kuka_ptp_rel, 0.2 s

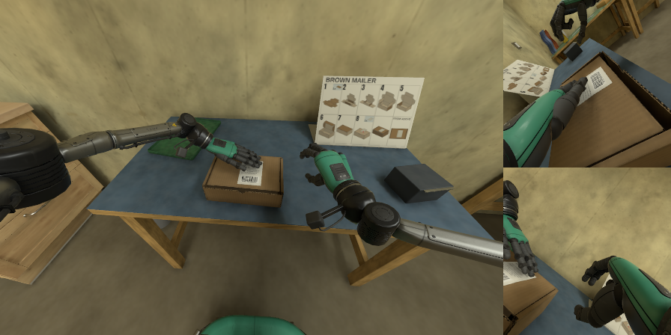R joints 67 72 -88 136 150 52 -79, 504 -137 957, 72 19 -67, 65 17 74, 43, tips 15 18 124, 24 76 125, 7 76 125, -10 40 66, -21 39 59. L joints 93 33 -105 61 -34 59 93, 579 95 853, 0 -20 -98, 4 98 -20, 27, tips 56 -104 74, 27 -144 97, 2 -149 107, -18 -144 98, -39 -121 88. Torso joints 232. Base. Head 3 36. Camera 146 4 1287, 72 4 -69, 5 -100 -1

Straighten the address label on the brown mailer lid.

R: GRIP(42.8)
L: PTP_REL {A1 0.22, A2 0.07, A3 -0.02, A4 0.34, A5 -0.08, A6 -0.10, A7 0.30}
L: GRIP(23.4)
L: SET_middle({middle_x 2.5, middle_y -0.7, middle_z -0.7})
L: SET_ring({ring_x 0.0, ring_y -0.1, ring_z -1.1})
